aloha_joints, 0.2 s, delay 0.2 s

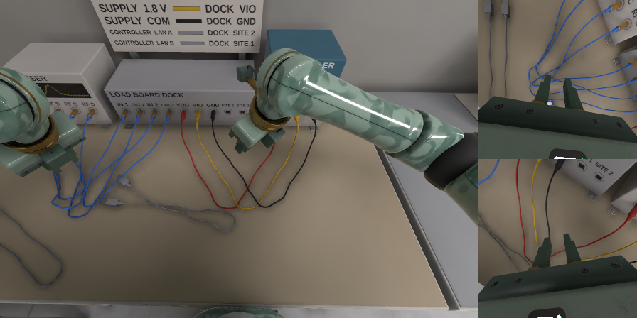R joints 72 23 -66 111 95 -111 69, 473 -15 95, 26 27 -93, 71 -70 -1, 25. L joints 89 72 -86 131 104 -121 152, 418 363 101, 24 33 -91, 79 -62 -2, 25. Torso joints 303. Base. Head 0 54. Camera 153 0 470, 59 0 -80, 0 -100 0
[1.559, 1.250, -1.506, 2.293, 1.811, -2.109, 2.645, 0.23, 1.256, 0.393, -1.158, 1.945, 1.653, -1.943, 1.207, 0.23, 0.303, 0.000, 0.000, 0.000, 0.000, 0.934]

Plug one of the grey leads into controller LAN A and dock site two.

[1.556, 1.251, -1.506, 2.293, 1.806, -2.103, 2.640, 0.23, 1.233, 0.146, -1.214, 1.869, 1.650, -1.909, 0.932, 0.23, 0.304, 0.000, 0.000, 0.000, 0.000, 0.932]
